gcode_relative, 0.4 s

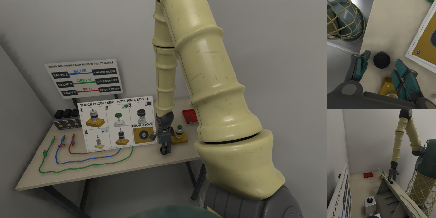R 484 -365 54, 0 1 -100, 90 -43 0, 66. Base. Head -40 40. Camera 116 -54 738, 59 -49 -64, -64 -77 0

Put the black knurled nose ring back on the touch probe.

G91 G1 X0.9 Y1.0 Z-19.6
